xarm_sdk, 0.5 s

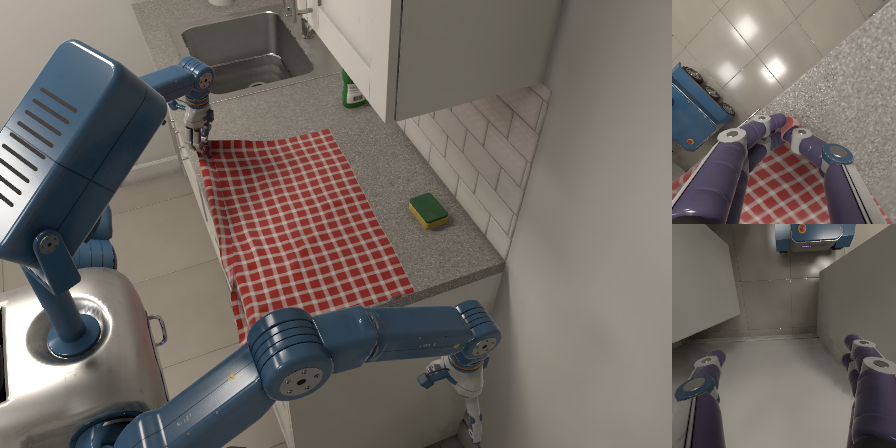R 659 -225 1014, 0 0 -100, 0 100 0, 126, tips 0 -75 146, 12 74 147, -12 74 147. L 408 729 991, -9 9 -99, 68 73 0, 0, tips 0 6 146, 12 -5 148, -12 -4 147. Camera 253 -686 2095, 25 65 -72, 93 -38 -2
right.set_servo_cartesian([659.2, -224.7, 1014.5, 180.0, -0.2, 180.0])
right.set_gripper_position(850)
right.move_thumb(0.0, -74.9, 145.6)
right.move_index(11.5, 73.6, 146.7)
right.move_middle(-11.5, 73.6, 146.7)
left.set_servo_cartesian([408.5, 729.5, 991.0, -180.0, -7.2, 137.3])
left.set_gripper_position(0)
left.move_thumb(0.0, 5.9, 146.1)
left.move_index(11.5, -5.4, 147.6)
left.move_middle(-11.5, -4.3, 147.0)

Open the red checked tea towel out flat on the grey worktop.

right.set_servo_cartesian([659.4, -224.7, 1014.5, 180.0, -0.1, 180.0])
left.set_servo_cartesian([376.9, 738.5, 962.4, -177.5, -13.8, 138.4])
left.move_thumb(0.0, -12.8, 136.1)
left.move_index(11.5, 10.5, 139.4)
left.move_middle(-11.5, 9.3, 140.3)
